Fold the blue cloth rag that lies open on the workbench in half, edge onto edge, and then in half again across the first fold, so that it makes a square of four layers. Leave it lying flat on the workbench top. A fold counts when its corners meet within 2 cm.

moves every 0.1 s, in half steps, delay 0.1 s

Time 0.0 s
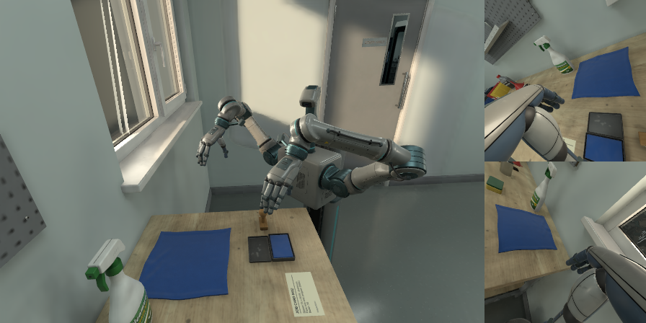C525 R466596471500600500424500435093t515490622i521603619m504605623r487605619l472601598e497572572 L520598397500600500575500566093t515510622i521397619m504395623r487394619l472398598e622580413

hold
R500496500 L500496500
R500486500e500486500 L500486500e500486500
R500470500e500470500 L500472500e500470500
R500458500e500458500 L500458500e500458500
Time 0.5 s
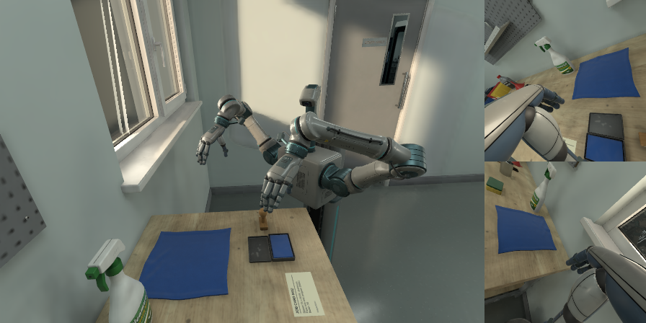C525 R466594471501600500424500435093t515490622i521603619m504605623r487605619l472601598e497571571 L520596397500600500575500566093t515510622i521397619m504395623r487394619l472398598e621579413

R501450502e502456499 L501450502e498454501
R500450500e502454499 L500450500e498454501
R500454500e502456499 L500454500e498456501
R500458500e500458500 L499458498e500458500
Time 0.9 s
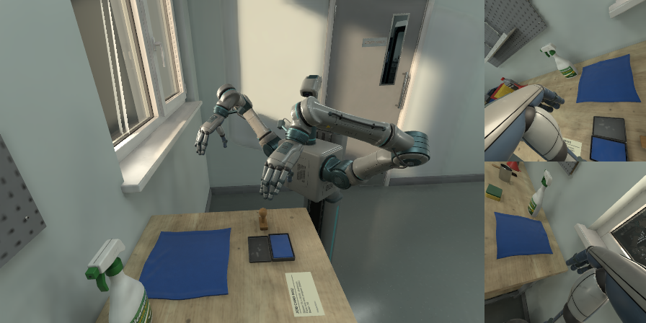C525 R466584471501600500424500435093t515490622i521603619m504605623r487605619l472601598e497561571 L520585397500600500575500566093t515510622i521397619m504395623r487394619l472398598e621569413

R500456500e500458500 L500456500e500458500
R500460500e500460500 L500460500e500460500
R500460500e500458500 L500458500e500458500
R500460500e500458500 L500460500e500458500
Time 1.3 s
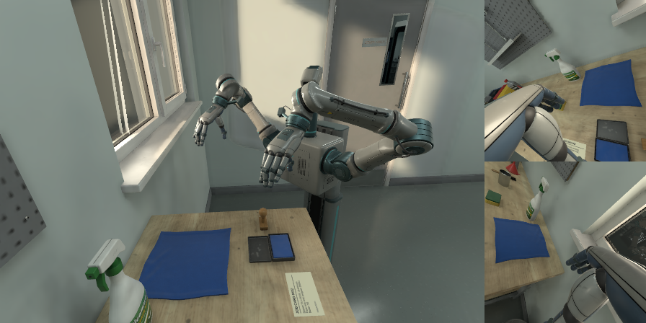C525 R466574471501600500424500435093t515490622i521603619m504605623r487605619l472601598e498552571 L520576397500600500575500566093t515510622i521397619m504395623r487394619l472398598e621560413

R500460500e500460500 L500460500e500460500
R500462500e498460501 L500462500e502460499
R500472500e497462502 L500472500e504464495
R500488500 L500488500
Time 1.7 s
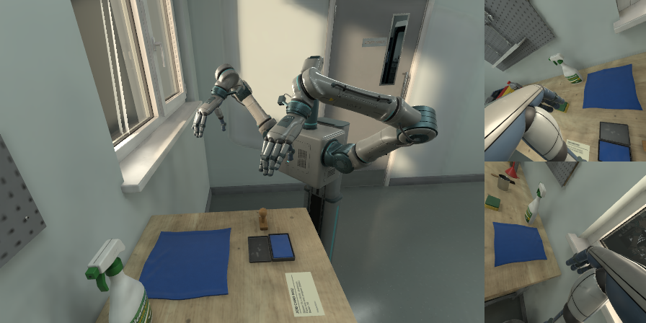C525 R466566471500600500424500435093t515490622i521603619m504605623r487605619l472601598e497543571 L520567397500600500575500566093t515510622i521397619m504395623r487394619l472398598e621551413

hold
hold
hold
hold
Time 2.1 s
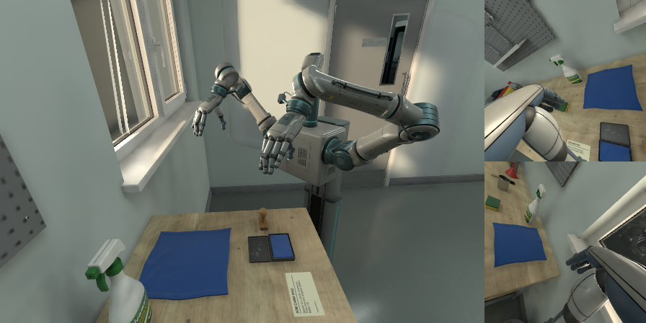C525 R466565471501600500424500435093t515490622i521603619m504605623r487605619l472601598e497541572 L520567397500600500575500566093t515510622i521397619m504395623r487394619l472398598e622549413

hold
Li499500500m500503500
Li498500500m500515501r500513503l500504502
Li496500500m500547490r500539500l501523507
Li495500500m501557474r502564478l506550499
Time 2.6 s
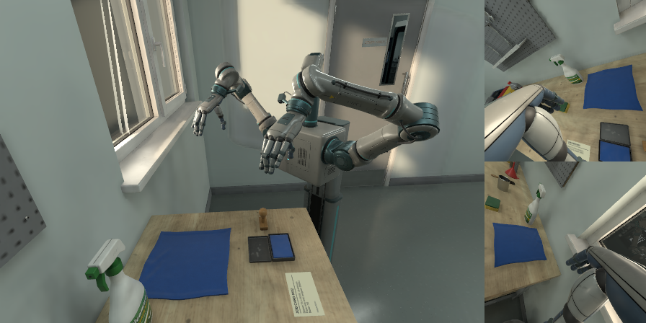C525 R466565471501600500424500435093t515490622i521603619m504605623r487605619l472601598e497541572 L520566397500600500575500566093t515510622i520397619m504405624r487402621l472401600e622549413

Lm502548465r503556462l509558479
Lm502524473r503533461l508544468
Lr501511480l505520475
Lm501503495r501502495l502505490
